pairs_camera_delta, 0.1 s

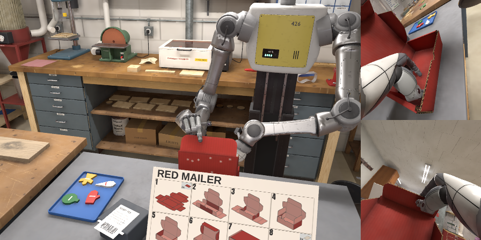R 65 69 999, 16 71 -69, -8 -69 -72, 0, tips 18 48 131, 17 60 135, 7 49 68, -11 46 60. L 162 235 1145, -1 90 44, 90 -19 40, 27, tips 14 -21 134, 16 -81 135, 7 -47 81, -11 -44 72. Base. Camera 1568, -1 -90 -43

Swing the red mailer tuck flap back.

R: position x=+0 y=+24 z=+12 rotation rx=-8.9 ry=-0.6 rz=+1.3 thumb thumb_x=+1 thumb_y=+19 thumb_z=-10 index index_x=+6 index_y=-28 index_z=-14 middle middle_x=+0 middle_y=+0 middle_z=+0 ring ring_x=+0 ring_y=+0 ring_z=+0 | L: position x=+2 y=+9 z=+3 rotation rx=+0.1 ry=+0.1 rz=-0.7 grip=+11 thumb thumb_x=-2 thumb_y=+9 thumb_z=+1 index index_x=+0 index_y=-4 index_z=+1 middle middle_x=+0 middle_y=+0 middle_z=+0 ring ring_x=+0 ring_y=+0 ring_z=+0 | base forward=+0 left=+0 turn_left=+0.0
